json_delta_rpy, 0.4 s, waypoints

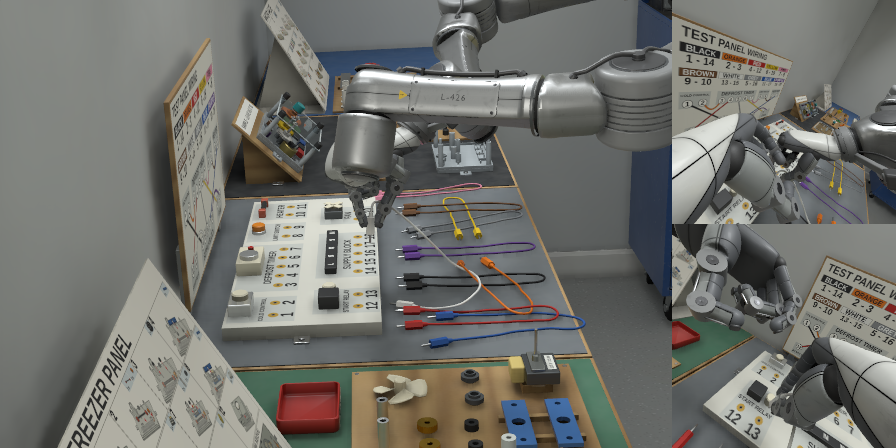R 666 196 144, 12 25 -96, 98 14 15, 0, tips 17 40 134, 17 61 136, 7 49 68, -11 47 60. L 642 251 234, -53 -65 -55, -77 63 0, 13, tips 16 -30 122, 18 -71 124, 6 -47 80, -11 -43 71. Base. Camera 665 1831 734, 3 -94 -34, -100 -2 -5

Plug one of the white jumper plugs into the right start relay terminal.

{"right": {"position": {"x": 25.4, "y": 11.8, "z": -46.8}, "rotation": {"roll": -14.2, "pitch": 6.3, "yaw": 5.3}, "thumb": {"thumb_x": 5.0, "thumb_y": 38.0, "thumb_z": -19.0}, "index": {"index_x": 8.0, "index_y": -38.0, "index_z": -21.0}, "middle": {"middle_x": 0.0, "middle_y": -0.1, "middle_z": -0.2}, "ring": {"ring_x": 0.0, "ring_y": 0.1, "ring_z": 0.0}}, "left": {"position": {"x": 0.1, "y": 15.8, "z": 41.1}, "rotation": {"roll": 0.8, "pitch": -0.7, "yaw": 0.0}, "grip": 0.13, "thumb": {"thumb_x": 0.1, "thumb_y": 0.1, "thumb_z": 0.0}, "index": {"index_x": -0.1, "index_y": 0.6, "index_z": -0.1}, "middle": {"middle_x": -0.2, "middle_y": -0.2, "middle_z": -0.5}, "ring": {"ring_x": 0.0, "ring_y": 0.0, "ring_z": 0.1}}}
